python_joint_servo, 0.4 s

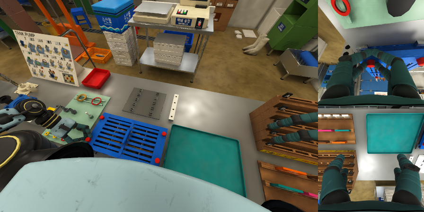R joints 109 90 -71 136 118 -115 -38, 283 -313 312, 0 0 -100, 0 100 0, 112, tips 19 -66 131, 19 66 131, -19 66 131, -19 -66 131. L joints 77 127 -109 123 -66 72 -26, 174 395 62, -8 -54 -84, 99 -15 0, 0, tips 19 7 128, 19 -4 127, -19 -15 131, -19 15 131. Torso joints 687. Base. Camera 124 17 574, 52 14 -84, 25 -97 0
right.servo_j([1.897, 1.569, -1.245, 2.368, 2.068, -2.007, -0.659])
right.gripper.move(0.112)
right.move_thumb(0.019, -0.066, 0.131)
right.move_index(0.019, 0.066, 0.131)
right.move_middle(-0.019, 0.066, 0.131)
right.move_ring(-0.019, -0.066, 0.131)
left.servo_j([1.352, 2.225, -1.908, 2.143, -1.153, 1.263, -0.451])
left.gripper.move(0.000)
left.move_thumb(0.019, 0.007, 0.128)
left.move_index(0.019, -0.004, 0.127)
left.move_middle(-0.019, -0.015, 0.131)
left.move_ring(-0.019, 0.015, 0.131)
torso.move(0.687)
base.move(0.000, 0.000, 0.000)

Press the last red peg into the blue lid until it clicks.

right.servo_j([1.897, 1.569, -1.244, 2.369, 2.069, -2.007, -0.659])
left.servo_j([1.352, 2.225, -1.907, 2.141, -1.151, 1.266, -0.452])
left.gripper.move(0.018)
left.move_thumb(0.019, 0.020, 0.130)
left.move_index(0.019, -0.019, 0.130)
left.move_middle(-0.019, -0.019, 0.130)
left.move_ring(-0.019, 0.019, 0.130)
